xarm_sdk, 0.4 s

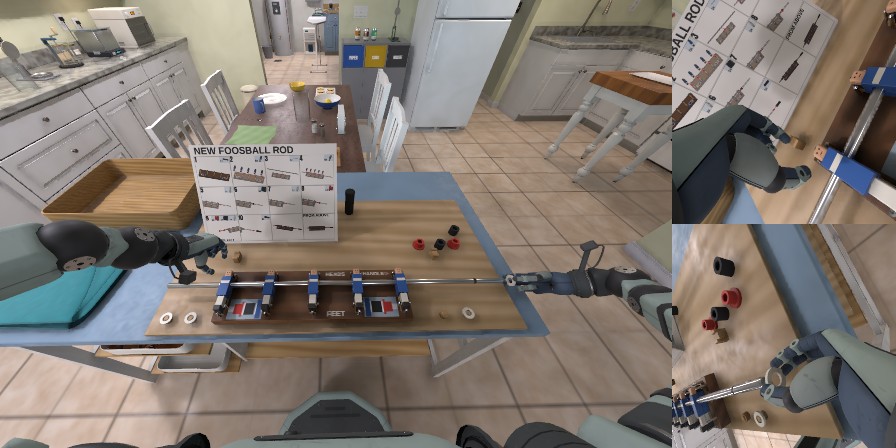R 414 -470 882, 1 100 0, 45 0 -89, 20, tips 13 22 104, 20 54 106, 5 56 105, -8 36 47. L 446 285 938, -1 0 -100, -94 35 1, 22, tips 13 -15 104, 13 -63 105, 5 -36 62, -9 -34 55. Base. Camera 133 -3 1412, 68 -1 -73, -2 -100 0
right.set_servo_cartesian([413.6, -470.2, 882.3, -90.0, -26.7, -0.7])
right.set_gripper_position(214)
right.move_thumb(13.0, 21.9, 104.3)
right.move_index(20.1, 53.6, 105.5)
right.move_middle(4.6, 56.0, 105.4)
right.move_ring(-8.2, 35.7, 47.3)
left.set_servo_cartesian([446.4, 284.6, 937.9, 179.4, 0.0, -110.3])
left.set_gripper_position(227)
left.move_thumb(13.0, -15.4, 104.2)
left.move_index(12.5, -62.6, 105.3)
left.move_middle(5.3, -36.4, 62.2)
left.move_ring(-8.6, -33.7, 55.1)
base.move(0.0, 0.0, 0.0)

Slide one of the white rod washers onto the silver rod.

right.set_servo_cartesian([414.7, -452.4, 881.2, -91.8, -26.7, 1.4])
right.set_gripper_position(57)
right.move_thumb(13.8, 33.6, 101.4)
right.move_index(19.1, 47.8, 103.3)
right.move_middle(4.6, 49.6, 103.3)
right.move_ring(-8.1, 35.3, 47.2)
left.set_servo_cartesian([446.4, 284.7, 937.9, 179.4, -0.1, -110.3])
left.move_index(12.5, -62.4, 105.3)
left.move_middle(5.2, -36.6, 61.7)
left.move_ring(-8.6, -33.7, 55.2)
base.move(0.0, 0.1, 0.0)
